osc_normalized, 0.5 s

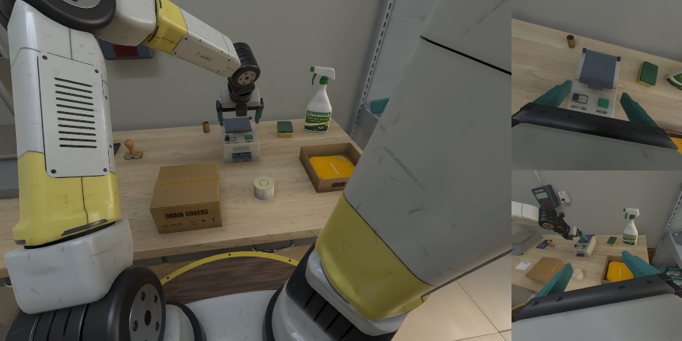R 346 -353 341, 83 34 -45, 39 -92 2, 110. L 695 -71 150, 57 0 -82, 0 -100 0, 110. Camera -52 -14 514, 78 -12 -62, -15 -99 0

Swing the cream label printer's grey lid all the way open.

[0.000, -0.003, 0.003, 0.000, 0.000, 0.000, -1.00, 0.143, 0.004, -0.219, 0.006, 0.004, 0.007, -0.27]
